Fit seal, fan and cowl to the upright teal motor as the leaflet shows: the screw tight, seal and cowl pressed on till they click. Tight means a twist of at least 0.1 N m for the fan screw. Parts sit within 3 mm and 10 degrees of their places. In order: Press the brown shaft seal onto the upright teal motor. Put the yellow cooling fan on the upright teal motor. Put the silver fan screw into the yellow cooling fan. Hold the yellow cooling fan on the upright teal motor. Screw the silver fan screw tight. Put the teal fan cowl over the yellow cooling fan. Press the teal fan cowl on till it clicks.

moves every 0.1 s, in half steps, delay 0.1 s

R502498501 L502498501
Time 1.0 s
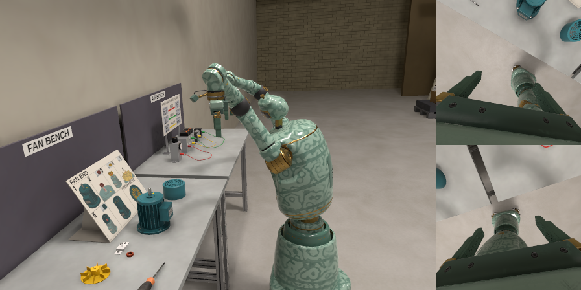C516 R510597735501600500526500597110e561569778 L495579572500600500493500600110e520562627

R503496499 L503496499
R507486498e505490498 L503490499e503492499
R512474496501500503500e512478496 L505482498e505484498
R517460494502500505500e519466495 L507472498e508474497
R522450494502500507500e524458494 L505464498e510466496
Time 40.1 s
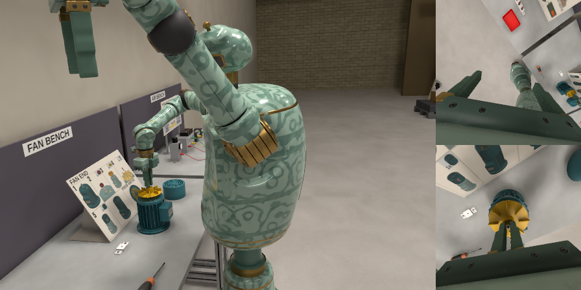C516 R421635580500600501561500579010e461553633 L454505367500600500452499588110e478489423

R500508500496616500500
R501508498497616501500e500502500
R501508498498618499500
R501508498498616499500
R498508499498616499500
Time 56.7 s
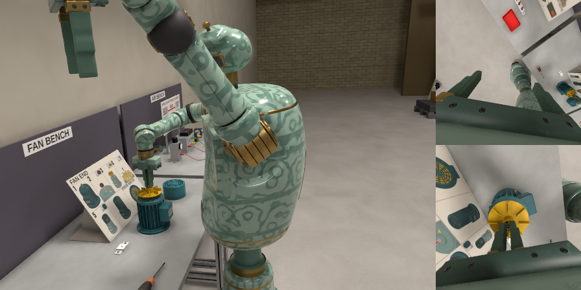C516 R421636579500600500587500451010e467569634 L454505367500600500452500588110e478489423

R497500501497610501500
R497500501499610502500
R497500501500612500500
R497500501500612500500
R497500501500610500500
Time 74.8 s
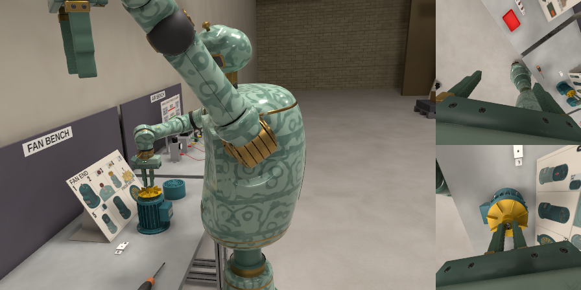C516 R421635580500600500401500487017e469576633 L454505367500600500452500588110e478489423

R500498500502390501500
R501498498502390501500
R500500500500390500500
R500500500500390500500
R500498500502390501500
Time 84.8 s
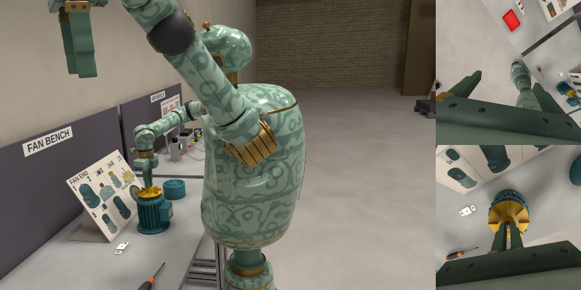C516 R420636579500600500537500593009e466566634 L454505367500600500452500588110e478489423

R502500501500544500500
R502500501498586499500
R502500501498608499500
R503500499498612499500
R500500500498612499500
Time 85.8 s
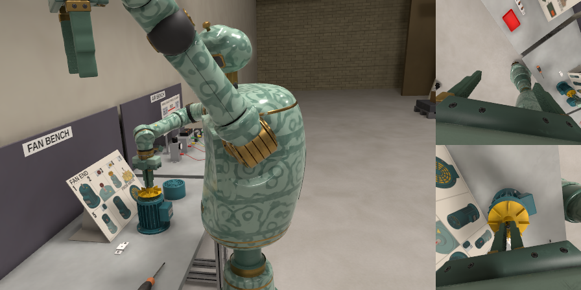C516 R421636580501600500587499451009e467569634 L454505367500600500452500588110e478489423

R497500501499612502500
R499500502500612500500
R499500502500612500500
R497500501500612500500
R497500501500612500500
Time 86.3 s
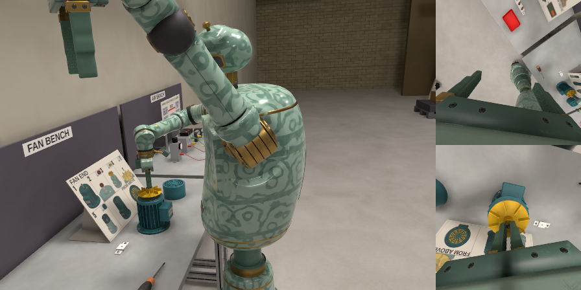C516 R421636579500600500506500400010e467572634 L454505367500600500452499588110e478489423

R499500502500612500500
R501500503500612500500
R501500503498612499500
R502500501498612499500
R502500501500612500500
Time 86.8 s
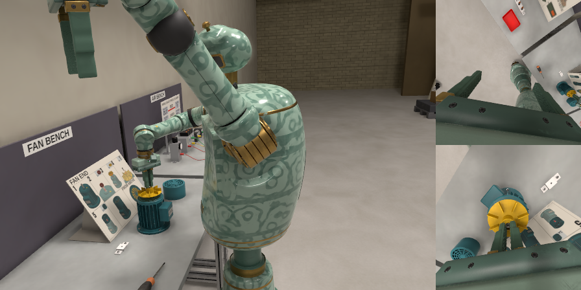C516 R420636580500600500419500441009e468575634 L454505367500600500452500588110e478489423

R502500501500612500500
R500500500498612499500
R500500500498610499500
R498500499500612500500
R498500499500612500500e504518495
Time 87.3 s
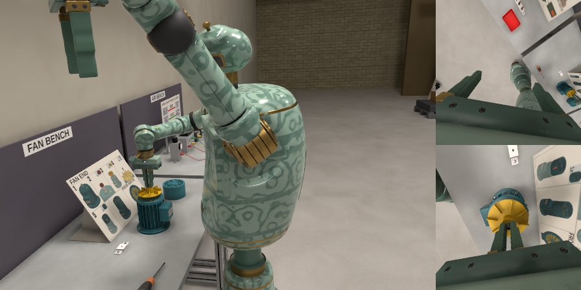C516 R421636580501600500407501536010e470579632 L454505367500600500452500588110e478489423

R496500499499612502500
R496500500499612502500
R495500502499604502500
R495500502500568500500
R495500502500528500500
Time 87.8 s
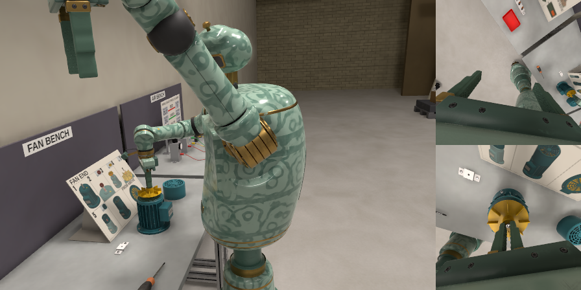C516 R421636579501600500469500595009e471585630 L454505367500600500452499588110e478489423

hold
hold
R497500503501498503510
R497500503501498503508
hold
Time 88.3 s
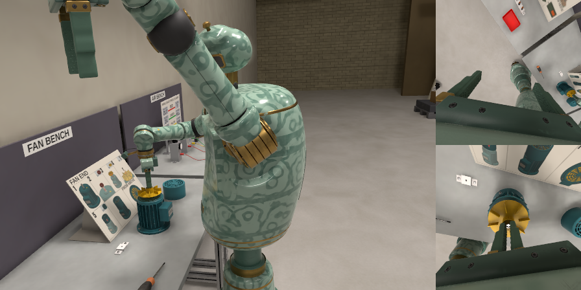C516 R421636579501600500471500596009e471586630 L454505367500600500452499588110e478489423

hold
hold
hold
hold
R500500500
R500500500500492500500
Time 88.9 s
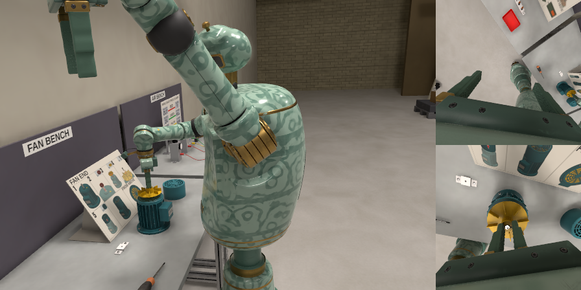C516 R420636579500600500471500596017e471586630 L454505367500600500452500588110e478489423

R500498500500456500500
R500498500500414500500
R500498500500394500500
R500498500502390501500
R500496500502390501500
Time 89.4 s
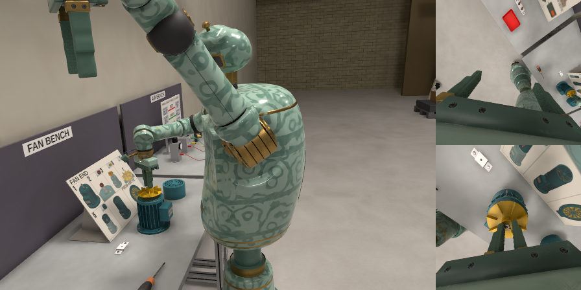C516 R420636579500600500416500554017e470580632 L454505367500600500452500588110e478489423

R503496499500390500500
R503498499500390500500
R500500500502390501500
R500500500502388501500
R500498500500388500500
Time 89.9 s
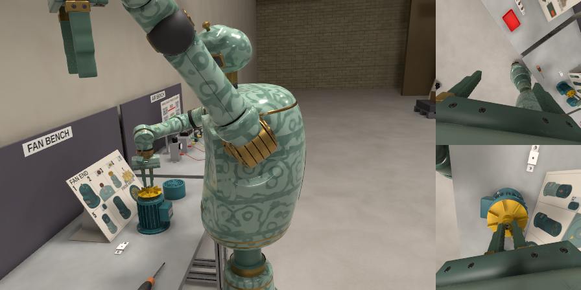C516 R420636579500600501409500458017e468575633 L454505367500600500452500588110e478489423

R500498500500390500500
R502498501500390500500
R503500499502390501500
R500500500502388501500
R500498500500390500500
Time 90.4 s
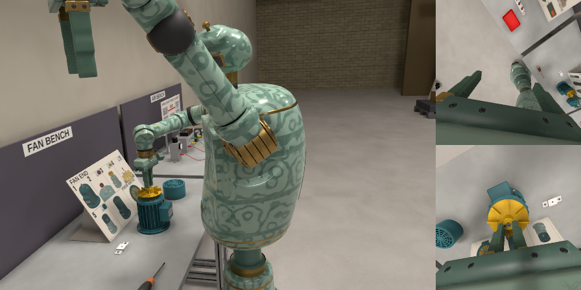C516 R420635579500600501487501401017e467572634 L454505367500600500452500588110e478489423

R500498500500390500500
R502500501500390500500
R500500500502388501500
R500498500502388501500
R503498499500390500500
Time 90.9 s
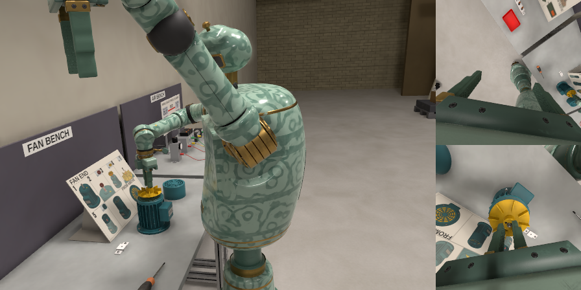C516 R420635580500600501577500436017e466569634 L454505367500600500452500588110e478489423

R503500499500390500500
R500500500500390500500
R500500500502390501500
R502500501502390501500
R502500501500388500500
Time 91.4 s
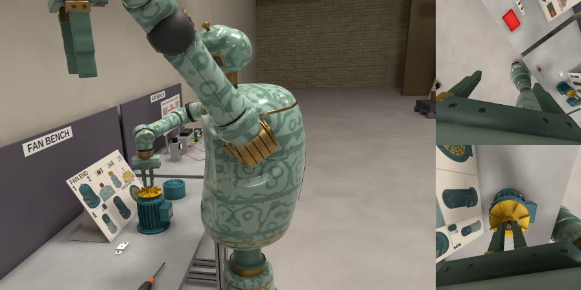C516 R421636579500600500596500529017e466567634 L454505367500600500452500588110e478489423

R500500500500388500500
R500500500502390501500
R500500500502396501500
R502500501500434500500
R500498500500474500500
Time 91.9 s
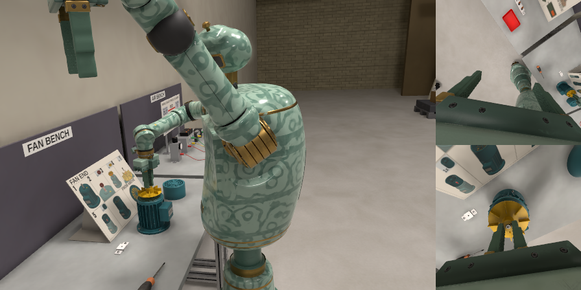C516 R421636580500600500538500592017e466566635 L454505367500600500452500588110e478489423

hold
R501500498500502500483
R502500501500502500500
R502500501
hold
R502500501500508500500
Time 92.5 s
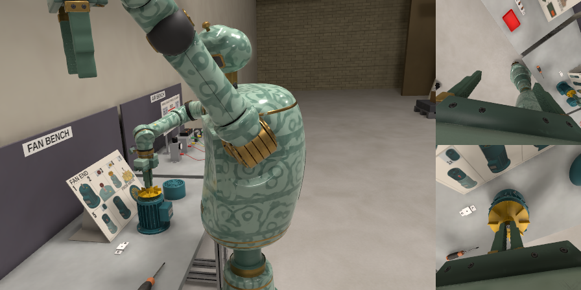C516 R420636579500600500537500593009e466566634 L454505367500600500452500588110e478489423

R502500501500544500500
R502500501498584499500
R503500499498606499500
R503500499498612499500
R503500499498612499500
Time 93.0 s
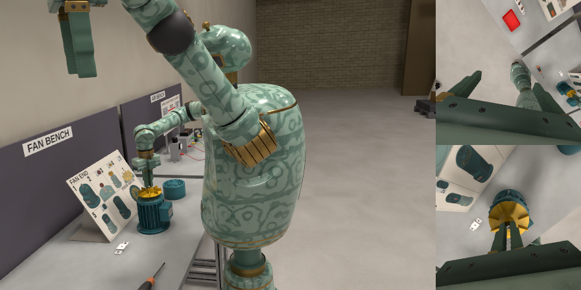C516 R420636580500600500583500556009e466567634 L454505367500600500452500588110e478489423

R500500500498610499500
R500500500498610499500
R501500498498612499500
R499500497500612500500
R498500499500612500500
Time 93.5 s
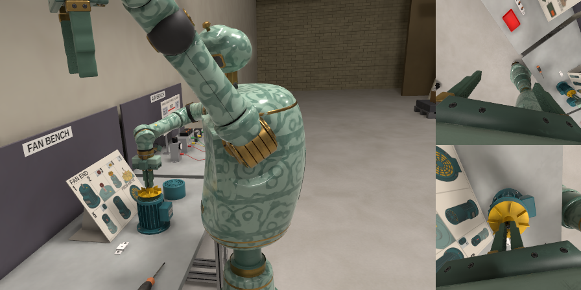C516 R421636580500600500592499460010e467569634 L454505367500600500452500588110e478489423

R497500501499612502500
R497500501499612502500
R499500502500612500500
R501500503500612500500
R501500503500612500500
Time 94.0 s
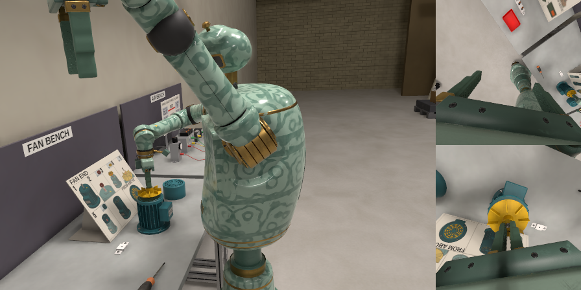C516 R421636579500600500516500401009e467571634 L454505367500600500452500588110e478489423

R499500502500612500500
R499500502498612499500
R501500503498612499500
R502500501500612500500
R502500501500612500500
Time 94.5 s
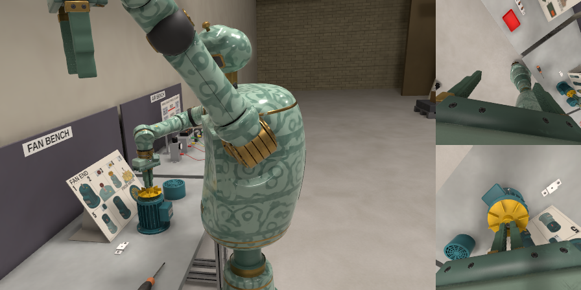C516 R420636579500600500426500433009e468575634 L454505367500600500452500588110e478489423

R499500502500612500500
R499500504498610499500
R499500502498612499500
R497500501500612500500
R498500499500612500500
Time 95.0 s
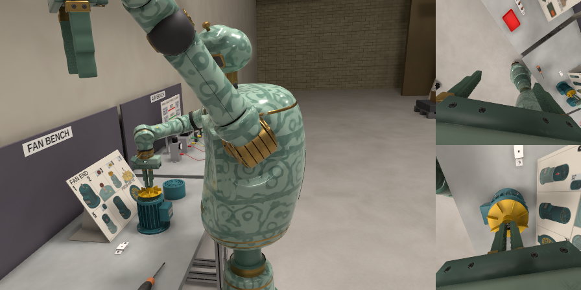C516 R421636580501600500404501527010e470579632 L454505367500600500452500588110e478489423

R496500499499612502500
R494500500499612502500
R493500502499604502500
R495500502499568502500
hold
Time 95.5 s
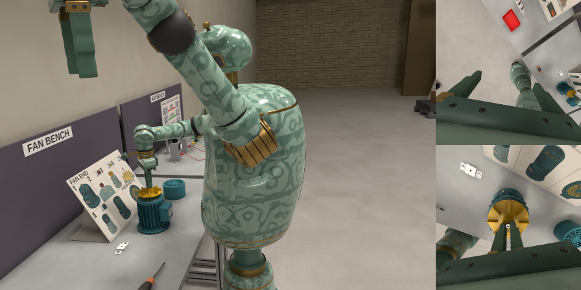C516 R421636579501600500466500594009e471586630 L454505367500600500452499588110e478489423

hold
hold
R495500502499500502511
hold
R497502501
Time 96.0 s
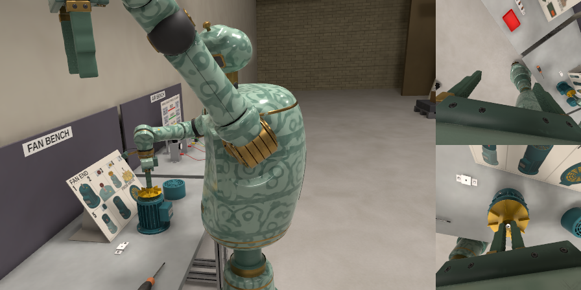C516 R420636579500600499472501596020e472586630 L454505367500600500452499588110e478489423

hold
hold
hold
hold
hold
R502494501500498500511
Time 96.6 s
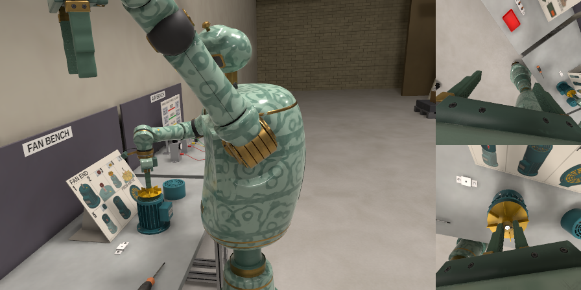C516 R420636579500600499471501596020e472586630 L454505367500600500452500588110e478489423

R504470506
R506450517502500501526
R511458543502500501500
R518480568
R523494578500498500514e560442534
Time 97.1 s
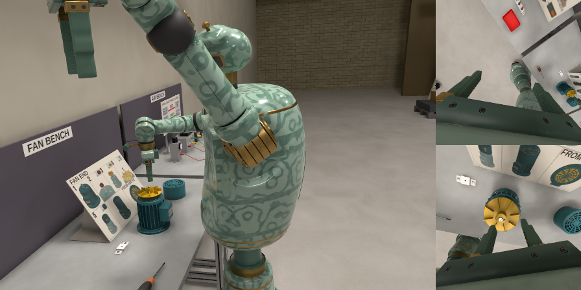C516 R422628588500600500471500596052e477576636 L454505367500600500452499588110e478489423

R521502573e561468524
R520510570500498500500e560512507
R521518573501498498512e563536499
R526526588
R529532602503500499511
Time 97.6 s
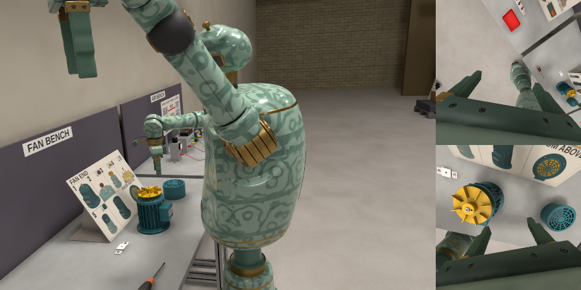C516 R427631607500600499468501595078e493578638 L454505367500600500452499588110e478489423

R532538609
R532540609503500499511
R530544604503498499500
R529546602503498499510
R530550602
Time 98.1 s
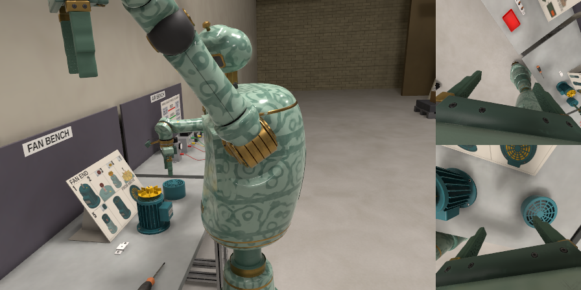C516 R435642634500600499467501594110e507582636 L454505367500600500452499588110e478489423

R530554602
R529556600502498501500
R526558592
R521556571
R515548549
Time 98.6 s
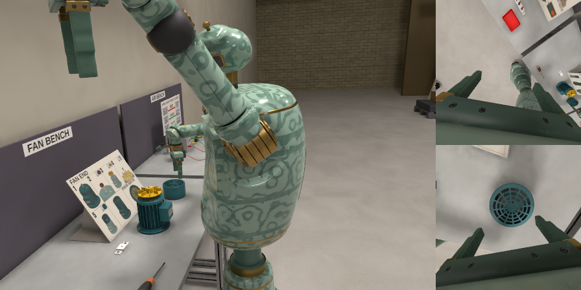C516 R441655658500600499466500594110e508585635 L454505367500600500452499588110e478489423

R507528524
R504510506501500498500
R503502499
hold
hold
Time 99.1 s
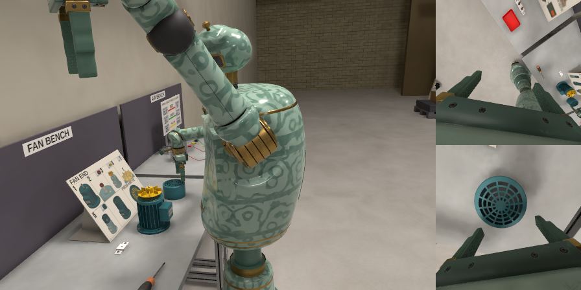C516 R442659662500600500466500594110e507586634 L454505367500600500452500588110e478489423

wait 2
R500522494
R501542487
R498550488
R497548492
R496546494
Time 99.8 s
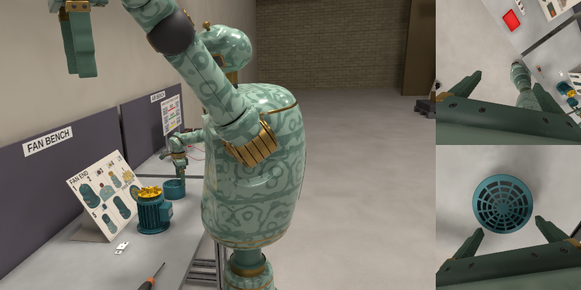C516 R442667660501600500466500594110e505591632 L454505367500600500452500588110e478489423

R495542496
R493540497
R493536497e483508495
R496522499e488498502
hold
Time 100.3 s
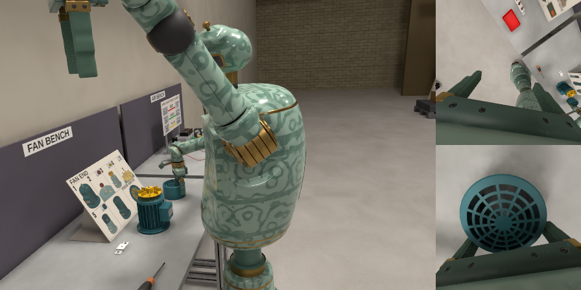C516 R440678659501600500466500594110e501595630 L454505367500600500452500588110e478489423

hold
hold
hold
R500500500500500500460
R500500500500500500460
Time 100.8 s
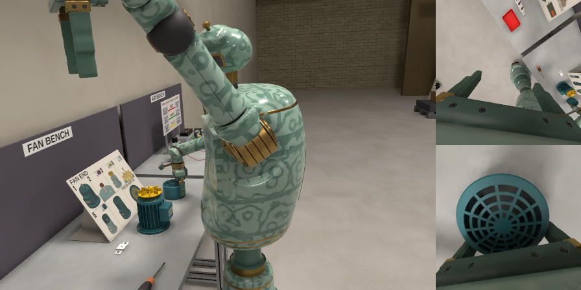C516 R440678659500600500466500594109e501595630 L454505367500600500452500588110e478489423

R500500500500500500490
R500500500500500500490
R500500500500500500490
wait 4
R501470498
R500438496500498500500
R498410484
